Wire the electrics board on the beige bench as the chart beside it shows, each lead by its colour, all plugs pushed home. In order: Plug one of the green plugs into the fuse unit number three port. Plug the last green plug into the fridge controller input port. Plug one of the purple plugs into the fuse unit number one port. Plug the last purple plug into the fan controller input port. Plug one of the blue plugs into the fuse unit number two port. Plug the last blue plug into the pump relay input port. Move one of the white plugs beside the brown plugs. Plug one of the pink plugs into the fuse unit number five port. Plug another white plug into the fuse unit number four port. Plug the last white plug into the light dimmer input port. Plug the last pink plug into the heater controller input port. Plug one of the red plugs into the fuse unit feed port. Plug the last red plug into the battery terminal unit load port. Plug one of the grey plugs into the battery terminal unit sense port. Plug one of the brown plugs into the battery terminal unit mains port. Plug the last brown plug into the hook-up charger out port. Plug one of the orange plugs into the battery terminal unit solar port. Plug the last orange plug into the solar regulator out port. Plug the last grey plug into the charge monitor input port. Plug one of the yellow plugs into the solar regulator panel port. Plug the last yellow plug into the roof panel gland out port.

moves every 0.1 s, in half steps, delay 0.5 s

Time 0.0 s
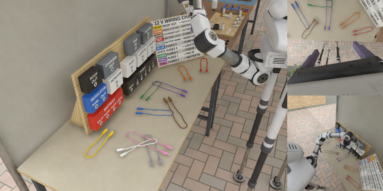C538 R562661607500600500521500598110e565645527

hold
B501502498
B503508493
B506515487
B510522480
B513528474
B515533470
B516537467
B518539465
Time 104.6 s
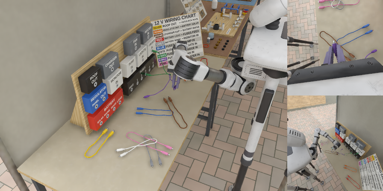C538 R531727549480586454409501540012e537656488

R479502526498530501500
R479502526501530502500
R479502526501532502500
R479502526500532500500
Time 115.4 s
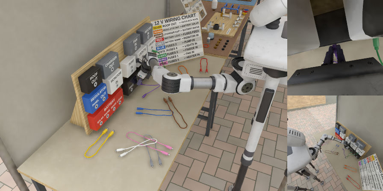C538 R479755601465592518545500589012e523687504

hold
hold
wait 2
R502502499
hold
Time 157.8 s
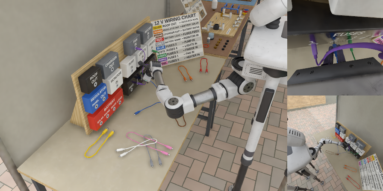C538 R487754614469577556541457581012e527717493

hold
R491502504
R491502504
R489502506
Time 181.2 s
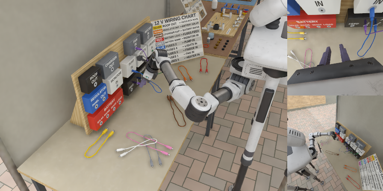C538 R485718544456588519526492596028e547687454

R496520411495484496500
R490522413496484495500
R486526415499484496500
R486530418499484496500
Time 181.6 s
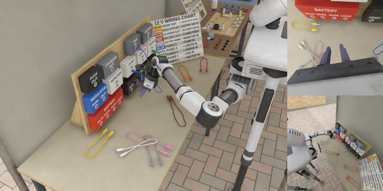C538 R484720523456589509515498599028e557687445

R486532418499484496500
R485530416499484496500
R486526421499486496500
R489522438500488497500
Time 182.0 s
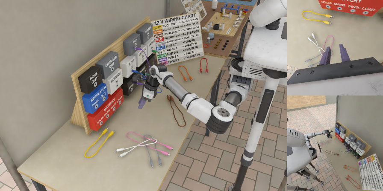C538 R483724504458591501503500600028e566689439

R492516459500492497500
R497508482e503510498
hold
hold
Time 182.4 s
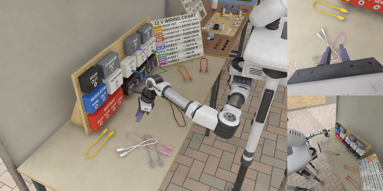C538 R479731486462592496491500600028e572692435

R500500500
R496504498498498501503
R485516494500498503500
R472530489499498506500
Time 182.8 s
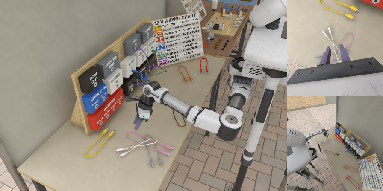C538 R478734479463593495487500599028e575694434

R461544484499498508500
R454556479499498508503
R450560477499496508495
R449560476497496510500
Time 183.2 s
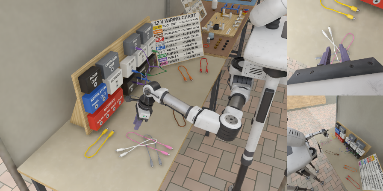C538 R477735479463593494486501599028e574695434

R450558480497496510500
R454552482499496508500
R464540485499498508500e490532510
R479526488
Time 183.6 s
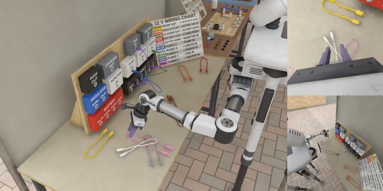C538 R467746474458590493484500599031e571701436

R491512494
hold
hold
hold
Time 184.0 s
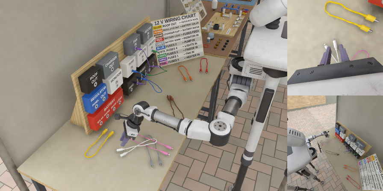C538 R458757471453588491481500598026e568706438

R497502500500498503500
R496508498
R497510500
R496510501
R496510501501498502500
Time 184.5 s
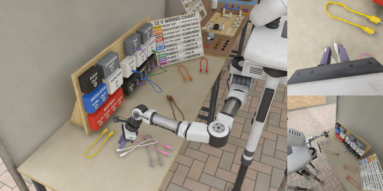C538 R456759470452587490481500598026e567709439

R496510501
R498510501
R500510500
R500510500
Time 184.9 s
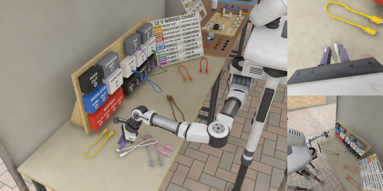C538 R456761470451586490481500598026e567710439

R499510498
R498510501
R500510500
R500508500
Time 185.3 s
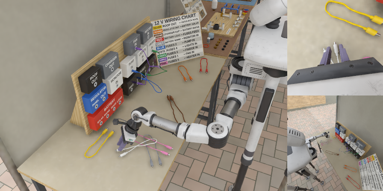C538 R455763470450586490480500598026e567711439

R500504500
R500502500
R500502500
R500502500
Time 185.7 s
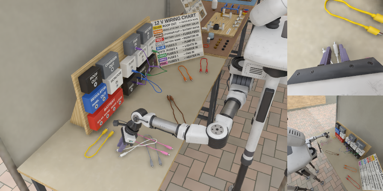C538 R455765470450586490480500598026e567712440

R500502500
R500504500
hold
R501502502
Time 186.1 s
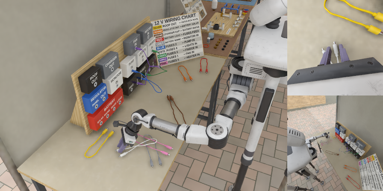C538 R455766470450586490480500598026e567713440

R501502502
hold
R499502498
R499502498
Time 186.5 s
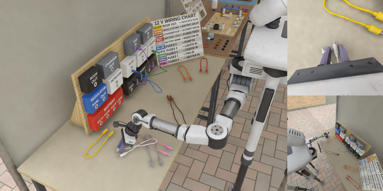C538 R455767470450586490480500598026e567713440

R500504500
hold
hold
R500502500
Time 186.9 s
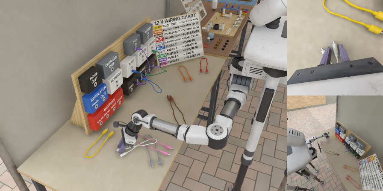C538 R455767470450586490480500598026e567713440

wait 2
R500504500
hold
R500500500
hold
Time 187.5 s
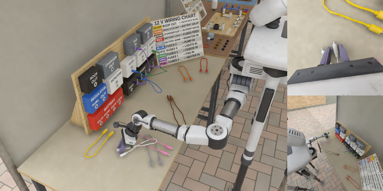C538 R455768470450586490480500598026e567714440

hold
hold
hold
hold
R500500500500498500474
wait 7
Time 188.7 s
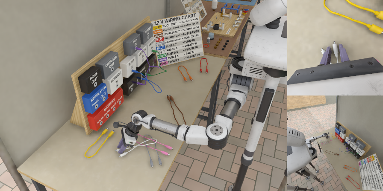C538 R455768470450586489479500598020e567713440

hold
R501488494500498500500
R502472489500492500500
R504456482500486500500
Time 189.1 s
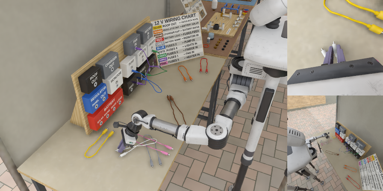C538 R455768470450586489479500598012e567713440

R506444478500484500500
R508440474502484499500
R508440471500482500500
R516446475500482500500
R527448480500484500500
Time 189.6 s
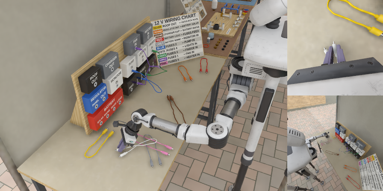C538 R455764468451586487475500597012e567712439

R539452478498484501500e526482485
R544456479498484501500
R546458478500486500500
R548458477499486498500
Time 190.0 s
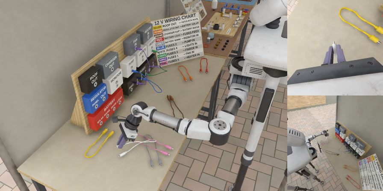C538 R457751463453586481463500593012e568705438

R549456478500486500500
R548456481500486500500
R547456482498486501500
R545456486498486501500
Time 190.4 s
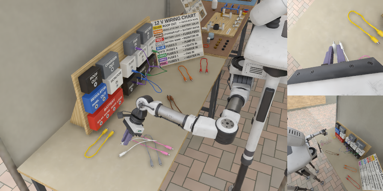C538 R467740458455586475451500587012e575699434

R544458499498490501500e527484492
R546458511498494501500
R546460521498496501500
R545460526498496501500
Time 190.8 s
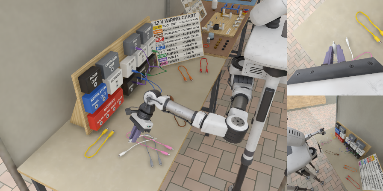C538 R476731454457585471443500582012e580695431

R544462529498498501500
R544464529497498502500
R543464530
R543464530498498501500
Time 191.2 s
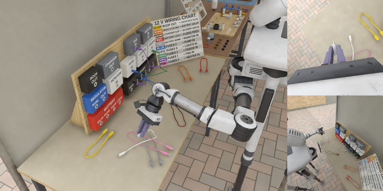C538 R487721455457584466438500578012e588690429

R545462526498496501500
R542462526e525450504
R535470524498498501500
R529480518
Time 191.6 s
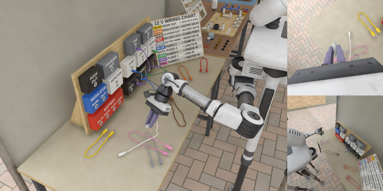C538 R496714460456583464437500577012e592686429

R516490511
R504496502500500500500
hold
hold
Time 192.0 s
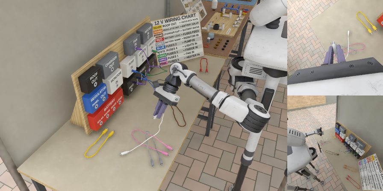C538 R505706466456582462435500576012e596679429

hold
hold
hold
hold
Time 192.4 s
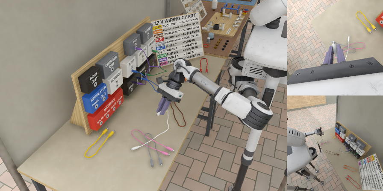C538 R508704468456581462435500576012e598675429

hold
R500496510500502500500
R502488519500506503500
R502480526498510504500
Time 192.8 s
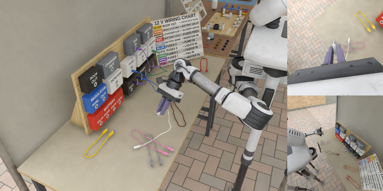C538 R508704468456581462435500576012e598675429

R503474530497514502500
R504472532497514502500
R505472534498514504500
R504472535498514504500
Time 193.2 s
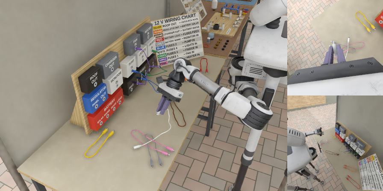C538 R508703469455581462436500576012e597675430

R504472535498514504500
R504472535498514504500
R504470535498516504500
R505470534498516504500
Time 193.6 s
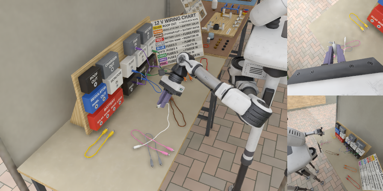C538 R509698476450579465443500582012e596673430

R506472535498514504500
R505474536498514504500
R502472536498514504500
R501472534498514504500
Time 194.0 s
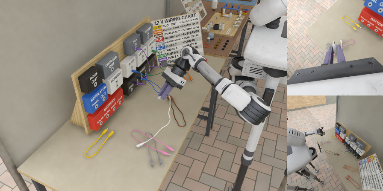C538 R510691483444577470452500588012e595671431

R502472536499514506500
R504472535499514506500
R504474535500514503500
R504480529500512503500
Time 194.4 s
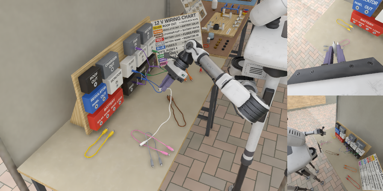C538 R511685491438574475463500593012e593668432

R503484520500510503500
R502492509
hold
R500500500
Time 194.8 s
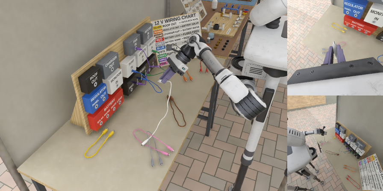C538 R512679500433572482474500596012e590665434

hold
hold
hold
R502496506500502500500
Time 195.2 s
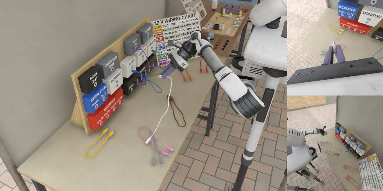C538 R512676502431571485478500598012e589665435

R502490513500506503500
R506484521500508503500
R508480527500510503500
R506478528498512504500
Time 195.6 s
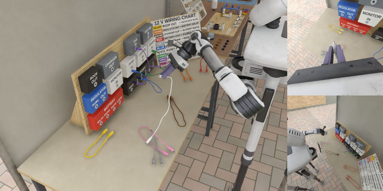C538 R512676502431571485478500598012e589665435

R506478528499512506500
R508480527501512504500
R509480528500512503500
R507480530500512503500
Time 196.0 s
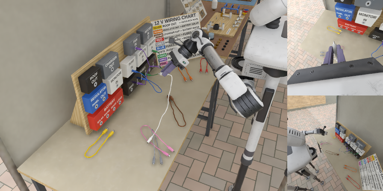C538 R513674506430570488482500598012e588665435

R506478528501512504500
R508478527501512504500
R508480527500510503500
R508482524500508503500
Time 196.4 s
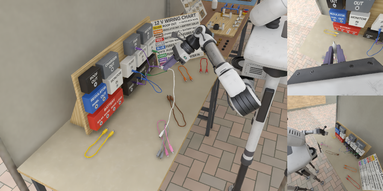C538 R515669511427568494491500600012e586663436

R506488518500506503500
R502494509501504502500
hold
R500498500
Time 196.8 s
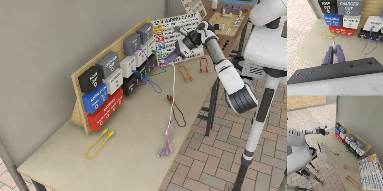C538 R516665518425566500500500600012e584662437

hold
hold
hold
hold
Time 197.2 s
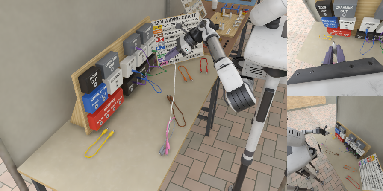C538 R517663521424564503504500600012e583661439

hold
R493498498
R486498495
R478498494500502500500
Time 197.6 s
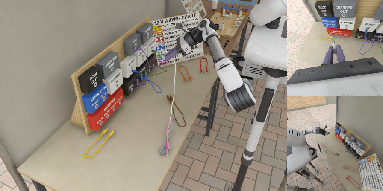C538 R517662521424564503504499600012e583661439

R471496492500504500500
R467496490
R467496490500502500500
R467496490
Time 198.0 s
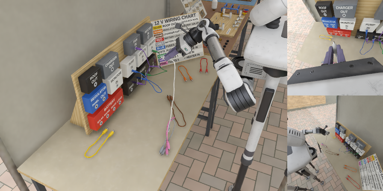C538 R516662520424565503504500600012e582661439

R468494491500502500500
R468494491500504500500
R467494492
R468494497500502503500
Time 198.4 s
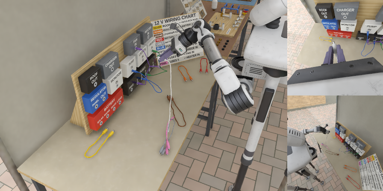C538 R510662519424565505506500600012e581662438

R468490501500504503500
R470488503500504503500
R471486504500502503500
R470484507501502504500
